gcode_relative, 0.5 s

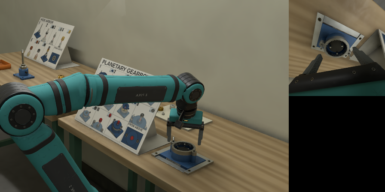R 199 -268 83, 25 -10 -96, 36 93 0, 98. Base. Camera -1027 165 696, 92 -21 -33, -20 -98 5

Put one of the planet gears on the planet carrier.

G91 G1 X0.9 Y-0.9 Z7.2
